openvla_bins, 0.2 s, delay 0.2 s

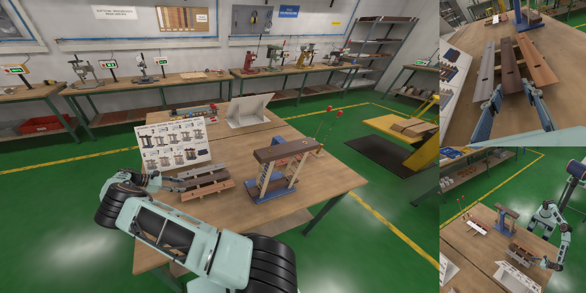R -219 219 827, 77 28 57, 33 59 -74, 49. Base. Head -20 39. Camera 718, 0 -78 -63

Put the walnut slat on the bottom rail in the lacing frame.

127 119 120 128 128 128 72 128 128 128 128 128
